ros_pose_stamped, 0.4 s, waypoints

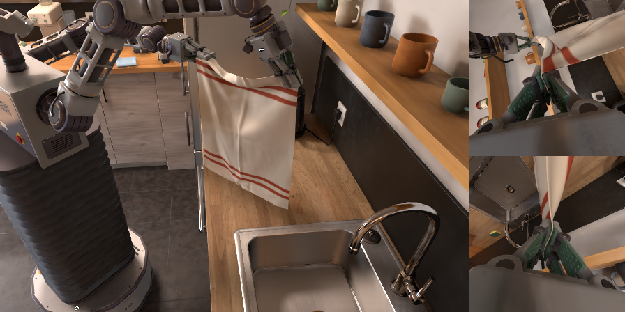R 380 -861 519, 24 -46 -86, 96 -5 29, 2. L 416 -526 488, 9 -99 -7, -1 7 -100, 2. Camera -359 -1255 898, 62 49 -61, 63 -78 1
right_pose: {position: {x: 0.3798, y: -0.8607, z: 0.5185}, orientation: {x: 0.720, y: 0.640, z: -0.067, w: 0.260}}
right_gripper: {position: 0.0016}
left_pose: {position: {x: 0.4160, y: -0.5261, z: 0.4883}, orientation: {x: -0.035, y: 0.730, z: -0.682, w: 0.031}}
left_gripper: {position: 0.0015}

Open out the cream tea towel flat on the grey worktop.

right_pose: {position: {x: 0.3350, y: -0.8682, z: 0.5164}, orientation: {x: 0.750, y: 0.604, z: -0.066, w: 0.261}}
right_gripper: {position: 0.0000}
left_pose: {position: {x: 0.4167, y: -0.5266, z: 0.4864}, orientation: {x: -0.035, y: 0.731, z: -0.681, w: 0.030}}
left_gripper: {position: 0.0000}
